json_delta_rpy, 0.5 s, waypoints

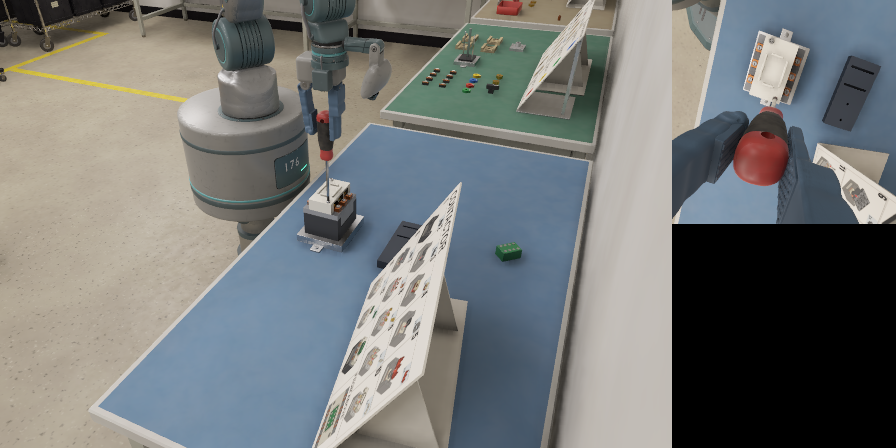R 420 -202 278, 1 1 -100, 99 16 1, 31. Base. Camera 954 -1009 732, -45 69 -57, 84 54 -2

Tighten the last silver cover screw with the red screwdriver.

{"arm": {"position": {"x": -6.2, "y": -11.6, "z": -0.8}, "rotation": {"roll": 0.2, "pitch": -0.1, "yaw": -49.2}, "grip": 0.00}, "base": {"forward": 0.1, "left": 0.2, "turn_left": 0.0}}
